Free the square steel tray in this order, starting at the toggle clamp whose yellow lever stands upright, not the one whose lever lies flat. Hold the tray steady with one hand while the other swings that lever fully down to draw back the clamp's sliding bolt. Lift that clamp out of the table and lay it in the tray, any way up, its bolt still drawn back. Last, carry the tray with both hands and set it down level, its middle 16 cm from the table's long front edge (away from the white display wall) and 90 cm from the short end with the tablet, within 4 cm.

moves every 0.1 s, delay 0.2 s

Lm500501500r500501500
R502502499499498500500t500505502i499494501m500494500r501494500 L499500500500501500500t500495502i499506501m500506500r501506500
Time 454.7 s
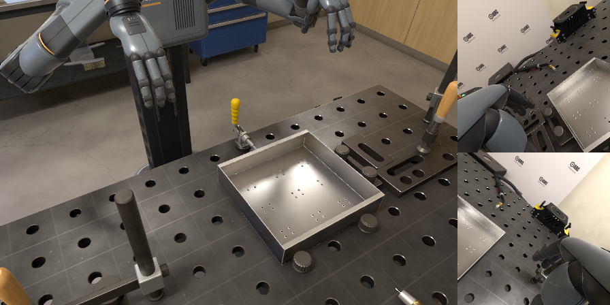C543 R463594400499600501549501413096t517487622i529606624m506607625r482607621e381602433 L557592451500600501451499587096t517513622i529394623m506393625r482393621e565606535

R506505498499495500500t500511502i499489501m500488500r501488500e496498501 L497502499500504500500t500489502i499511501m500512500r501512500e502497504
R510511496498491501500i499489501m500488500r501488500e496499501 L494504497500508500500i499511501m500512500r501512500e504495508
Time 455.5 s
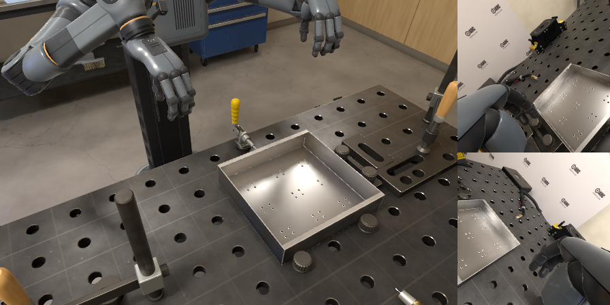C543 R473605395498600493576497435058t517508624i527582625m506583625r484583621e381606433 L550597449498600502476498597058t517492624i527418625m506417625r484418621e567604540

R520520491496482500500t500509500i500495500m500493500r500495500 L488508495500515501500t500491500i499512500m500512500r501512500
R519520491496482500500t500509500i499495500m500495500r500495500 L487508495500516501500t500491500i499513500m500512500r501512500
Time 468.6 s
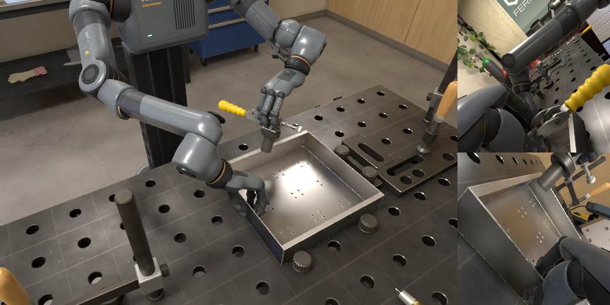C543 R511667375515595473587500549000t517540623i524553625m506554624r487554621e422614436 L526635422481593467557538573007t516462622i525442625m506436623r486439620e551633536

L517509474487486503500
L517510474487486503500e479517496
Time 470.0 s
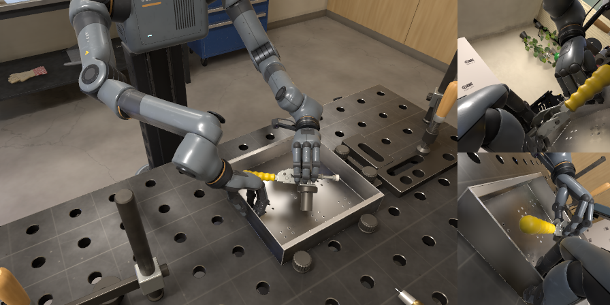C543 R511667375515595473587500549000t517540623i524553625m506554625r487554621e422614436 L544658394493568427516573566006t516462622i525442625m506436623r486439620e534646532

hold
hold
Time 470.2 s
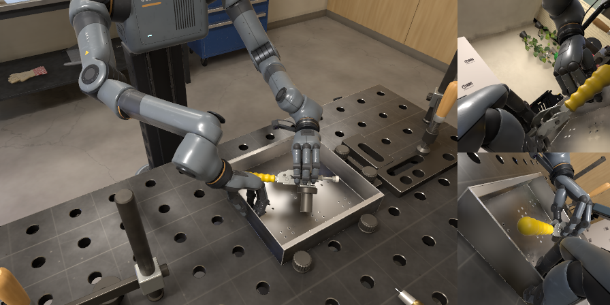C543 R511667375515595473587500549000t517540623i524553625m506554625r487554621e422614436 L544659394493568427516573567006t516462622i525442625m506436623r486439620e534646532

hold
L499497501
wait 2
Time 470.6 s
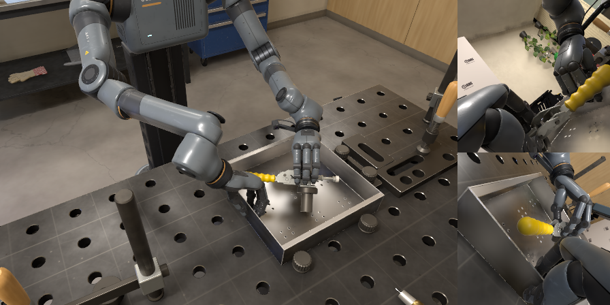C543 R511667375515595473587500549000t517540623i524553625m506554625r487554621e422614436 L544659394493568427516573567006t516462622i525442625m506436623r486439620e534646532

hold
L499499501t503482493i499512495m500502499r500502500
L499500502t500499500i500501500m500501500r500501500
L499501503501500500500t500501500i500499500m500499500r500499500
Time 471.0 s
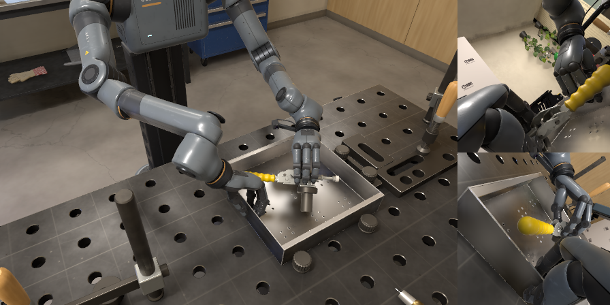C543 R511667375515595473587500549000t517540623i524553625m506554625r487554621e422614436 L544658394493568427516573567006t516462622i525442625m506436623r486439620e534646532

L500502503503500500500t500501500i500498500m500498500r500498500
L500503504505500499500t500501499i500498500m500497500r500496500
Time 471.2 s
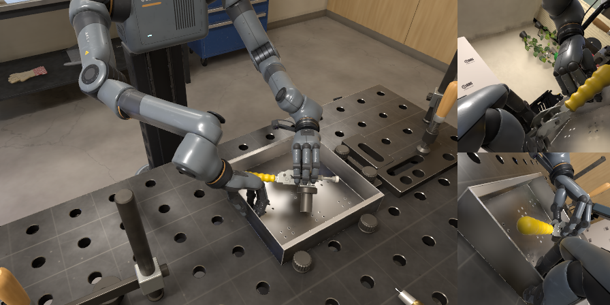C543 R511667375515595473587500549000t517540623i524553625m506554625r487554621e422614436 L544659394493568427516573567009t516464623i525441625m506436623r486440620e534646532

L500505505506500499500t500501499i500497500m500496500r500495500
L500506505506500500500t501509500i501490500m500490501r499493500
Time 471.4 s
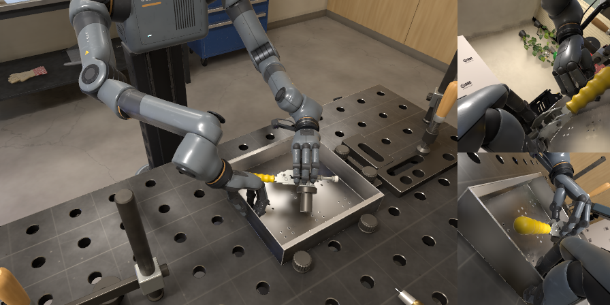C543 R511667375515595473587500549000t517540623i524553625m506554625r487554621e422614436 L544659395493570428516572568011t515465623i525440625m506435623r486440620e534646532

L500506506507500500500t502514500i501487500m500484502r499487500
L500506506507500499500t502515500m500481502r499490501
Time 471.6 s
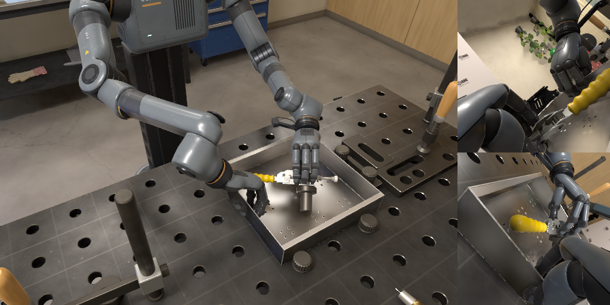C543 R511667375515595473587500549000t517540623i524553625m506554625r487554621e422614436 L544660396494573431517569571016t515469623i525439625m506434623r486437620e533646532

L499504506507500499500t502511499m500491500r500494501
L500504506506500499500t500502500m500501500
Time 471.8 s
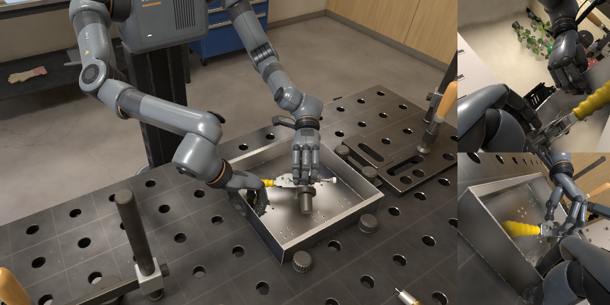C543 R511667375515595473587500549000t517540623i524553625m506554625r487554621e422614436 L544662398494577436517564575035t516478623i526429625m506422624r485429620e533647533

L500502506505500499500t500497500m500507500
Rt506534482i498475487m500491495 L500496510505500500500m500508500
